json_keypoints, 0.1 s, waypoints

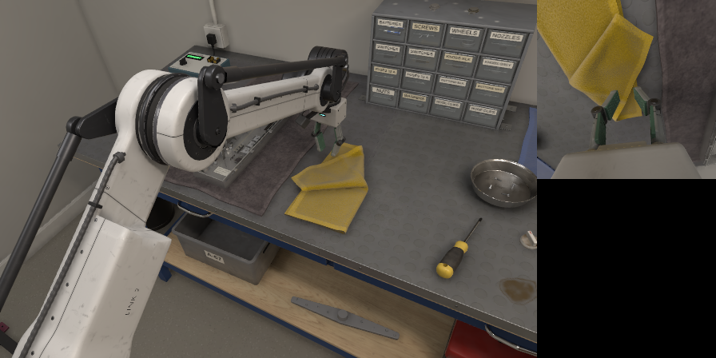R 888 21 974, 1 1 -100, 10 100 1, 29. Camera 136 -323 1671, 58 43 -69, 50 -86 -11
{"arm": {"points": [886.7, 20.7, 1093.8, 885.3, -3.0, 973.7, 890.1, 45.7, 974.0]}}

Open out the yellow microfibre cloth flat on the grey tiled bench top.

{"arm": {"points": [867.5, 30.5, 1092.9, 872.4, 6.4, 973.0, 863.3, 54.5, 972.9]}}
